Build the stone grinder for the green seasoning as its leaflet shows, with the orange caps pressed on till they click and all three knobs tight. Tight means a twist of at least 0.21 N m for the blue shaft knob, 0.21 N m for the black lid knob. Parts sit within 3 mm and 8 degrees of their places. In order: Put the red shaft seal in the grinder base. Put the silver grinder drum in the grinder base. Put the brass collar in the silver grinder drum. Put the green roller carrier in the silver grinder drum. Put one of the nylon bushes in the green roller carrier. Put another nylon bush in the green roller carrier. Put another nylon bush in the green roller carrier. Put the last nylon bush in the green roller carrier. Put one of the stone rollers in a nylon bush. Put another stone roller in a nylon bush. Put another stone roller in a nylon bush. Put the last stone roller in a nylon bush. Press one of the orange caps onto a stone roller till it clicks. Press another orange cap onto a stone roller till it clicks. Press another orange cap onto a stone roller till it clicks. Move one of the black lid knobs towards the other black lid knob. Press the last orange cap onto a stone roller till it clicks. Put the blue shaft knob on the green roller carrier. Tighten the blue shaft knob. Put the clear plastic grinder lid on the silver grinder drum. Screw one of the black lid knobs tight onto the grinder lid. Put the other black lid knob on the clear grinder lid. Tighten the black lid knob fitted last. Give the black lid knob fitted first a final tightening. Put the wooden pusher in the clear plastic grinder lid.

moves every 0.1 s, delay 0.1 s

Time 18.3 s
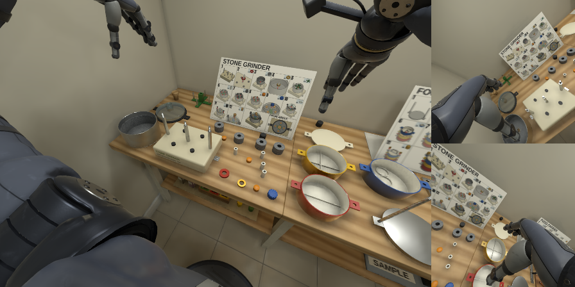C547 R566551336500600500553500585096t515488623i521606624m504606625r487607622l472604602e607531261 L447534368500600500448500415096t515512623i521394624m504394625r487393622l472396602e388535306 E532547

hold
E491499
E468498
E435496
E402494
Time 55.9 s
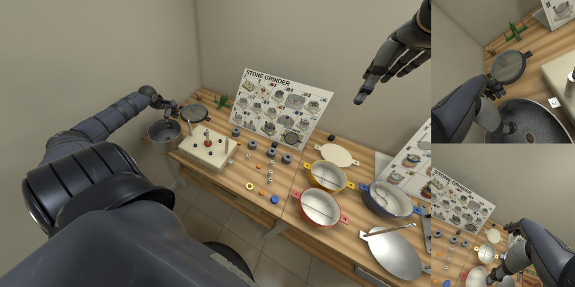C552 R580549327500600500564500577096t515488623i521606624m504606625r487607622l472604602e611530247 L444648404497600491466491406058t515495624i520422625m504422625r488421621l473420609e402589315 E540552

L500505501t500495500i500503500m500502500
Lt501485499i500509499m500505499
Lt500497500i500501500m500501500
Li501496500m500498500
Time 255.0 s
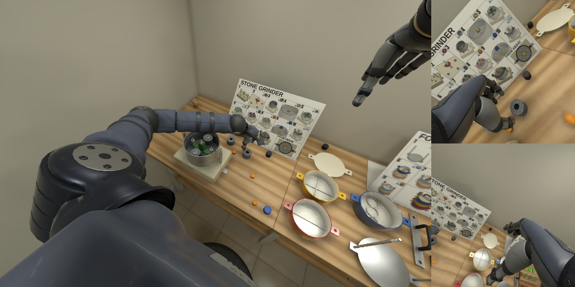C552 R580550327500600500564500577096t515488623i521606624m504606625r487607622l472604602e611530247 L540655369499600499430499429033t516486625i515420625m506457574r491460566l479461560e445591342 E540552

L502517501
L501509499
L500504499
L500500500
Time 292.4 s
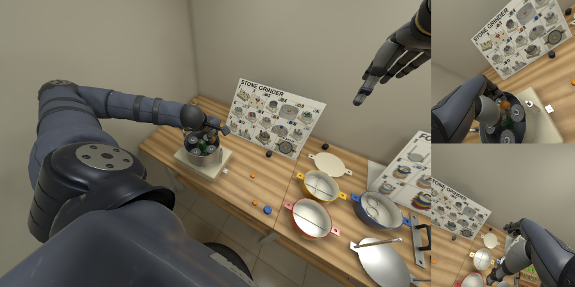C552 R580550327500600500564500577096t515488623i521606624m504606625r487607622l472604602e611530248 L497630357500600500454500411006t517468624i516439625m507455563r490457556l478459551e407562332 E540552

L500507500
hold
L500500500
hold
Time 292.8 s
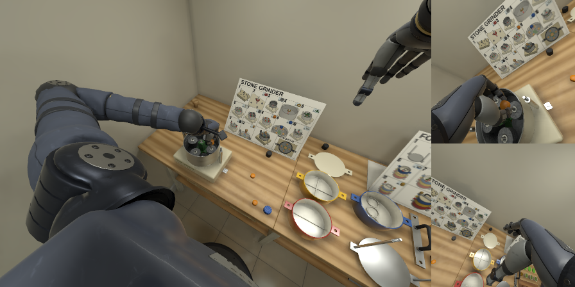C552 R580550327500600500564500577096t515488623i521606624m504606625r487607622l472604602e611530247 L496633357500600500454500411006t517468624i516439625m507455563r490457556l478459551e407563332 E540552

L500500500
L500502500
L500504500
L500504500
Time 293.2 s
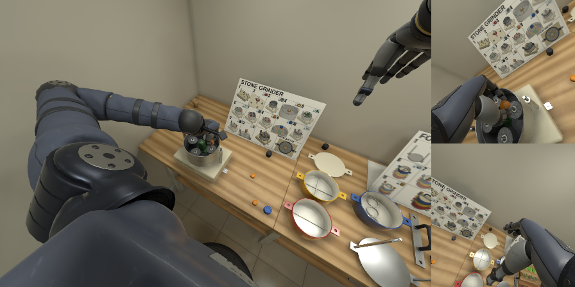C552 R580550327500600500564500577096t515488623i521606624m504606625r487607622l472604602e611530247 L496633357500600500454500411006t517468624i516439625m507455563r490457556l478459551e407563332 E540552

L499504500
L499504500
L500505500
L500505500
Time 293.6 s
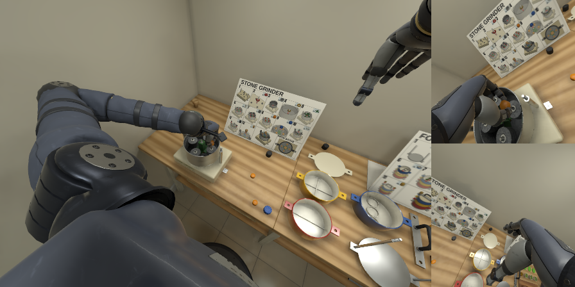C552 R580550327500600500564500577096t515488623i521606624m504606625r487607622l472604602e611530247 L496635357500600500454500411006t517468624i516439625m507455563r490457556l478459551e407564332 E540552

L500504500
L500504499
L499504499t500487496
L499504500
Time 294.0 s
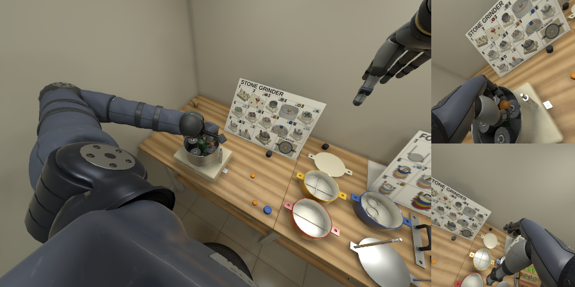C552 R580550327500600500564500577096t515488623i521606624m504606625r487607622l472604602e611530247 L496637357500600500454500411006t517468624i516439625m507455563r490457556l478459551e407565332 E540552

L500504500
L500504500
L500504500
L500504500
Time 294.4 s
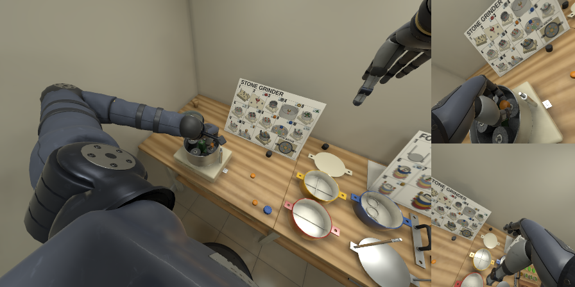C552 R580550327500600500564500577096t515488623i521606624m504606625r487607622l472604602e611530247 L496639357500600500454500411006t516468624i516438625m507455563r490457556l478459551e408565332 E540552

L500504500
L499504500
L500505500
L500505500
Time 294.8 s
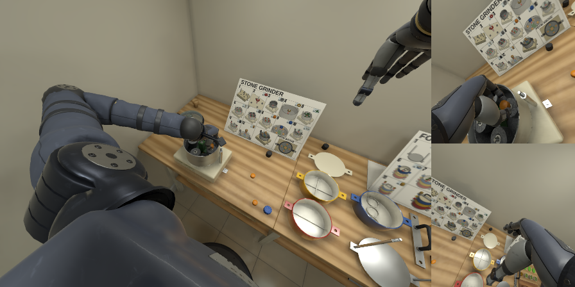C552 R580550327500600500564500577096t515488623i521606624m504606625r487607622l472604602e611530247 L496640357500600500454500411006t516468624i516438625m507455563r490457556l478459551e408566332 E540552

L500504499
L500504499
L500504500
L500503500
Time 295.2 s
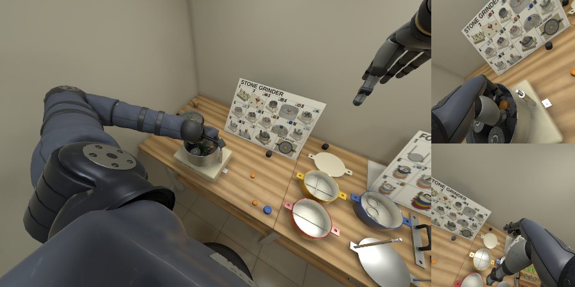C552 R580550327500600500564500577096t515488623i521606624m504606625r487607622l472604602e611530247 L496642357500600500454500411006t516468624i516438625m507455563r490457556l478459551e408567332 E540552

hold
hold
Lt503482493i503518493
Lt504475489i504525489
